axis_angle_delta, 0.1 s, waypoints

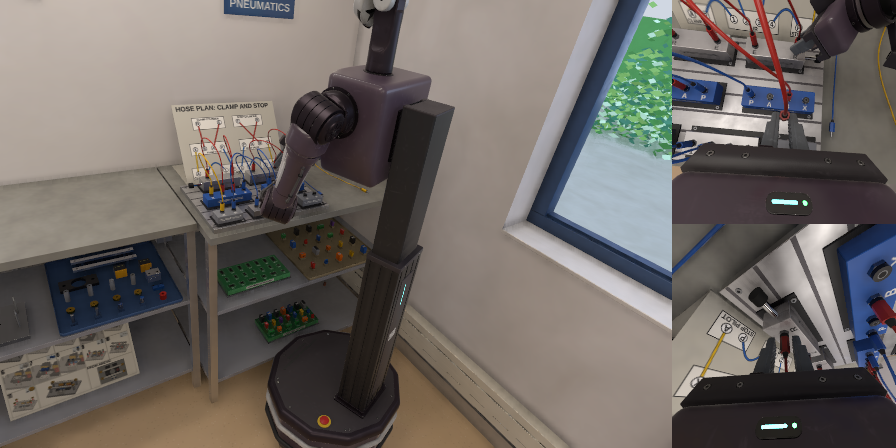R 537 -201 926, 38 35 -85, -68 73 -1, 23. L 377 -119 983, 54 -19 -82, -33 -95 0, 12. Base. Camera -481 1031 1612, 43 -75 -51, -82 -56 14

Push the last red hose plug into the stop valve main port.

right position: -0.1 0.0 0.1; rotation: 0.04 -1.00 0.04 0.2; gripper: 2.1
left position: 0.0 0.0 0.0; rotation: -0.04 -0.89 0.45 0.7; gripper: 0.0
base: 0.0 0.0 0.0
